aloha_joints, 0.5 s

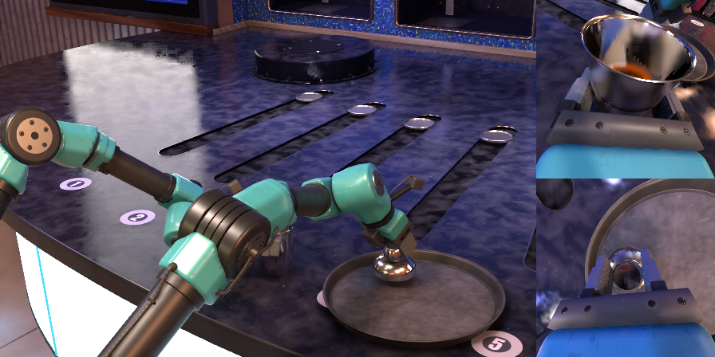R joints -13 53 62 -44 40 40, 892 -162 82, 57 -5 -82, -9 -100 0, 42. L joints -2 41 92 113 35 31, 747 54 79, 73 -66 -17, -67 -74 0, 79. Camera -244 -1050 823, 62 69 -38, 73 -68 -5
[-0.044, 0.713, 1.607, 1.979, 0.616, 0.535, 0.84, -0.222, 0.932, 1.088, -0.763, 0.701, 0.692, 0.44]

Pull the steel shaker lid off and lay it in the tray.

[-0.044, 0.713, 1.606, 1.978, 0.616, 0.535, 0.69, -0.159, 1.010, 0.917, -0.669, 0.734, 0.532, 0.31]
